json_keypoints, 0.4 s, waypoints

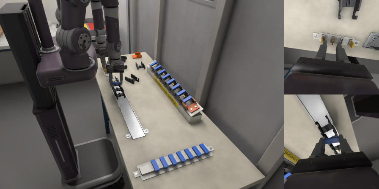R 245 -45 88, -1 0 -100, -95 31 0, 47. L 232 291 58, 0 0 -100, -1 -100 0, 32. Base. Camera 50 -938 658, 30 75 -59, 93 -36 2
{"right": {"points": [245.6, -44.9, 207.5, 276.7, -55.6, 87.4, 213.2, -35.1, 87.6]}, "left": {"points": [232.2, 290.5, 177.6, 231.5, 265.1, 57.5, 232.1, 316.7, 57.6]}, "base": [0.0, 0.0, 0.000]}

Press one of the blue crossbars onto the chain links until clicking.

{"right": {"points": [252.2, 66.1, 200.0, 280.1, 64.1, 79.9, 223.4, 66.7, 80.1]}, "left": {"points": [232.5, 291.3, 177.3, 231.7, 265.7, 57.2, 232.4, 317.4, 57.3]}}
